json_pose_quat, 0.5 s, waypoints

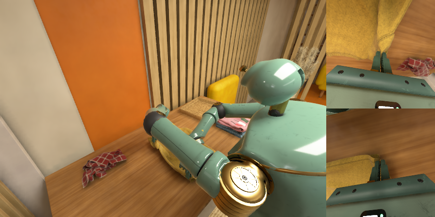R 349 116 799, 0 14 -99, 0 99 14, 4. L 642 99 840, 18 21 -96, -5 98 20, 4. Base. Camera 37 504 1477, 67 -55 -50, -66 -75 -6
{"right": {"position": [0.349, 0.116, 0.799], "rotation": [0.001, -0.001, 0.998, 0.069], "gripper": 0.004}, "left": {"position": [0.642, 0.099, 0.840], "rotation": [0.091, -0.015, 0.990, 0.104], "gripper": 0.004}, "base": [0.000, 0.000, 0.000]}

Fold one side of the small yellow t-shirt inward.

{"right": {"position": [0.348, 0.087, 0.812], "rotation": [0.000, -0.001, 0.984, 0.180], "gripper": 0.007}, "left": {"position": [0.639, 0.063, 0.842], "rotation": [0.151, 0.008, 0.977, 0.148], "gripper": 0.001}}
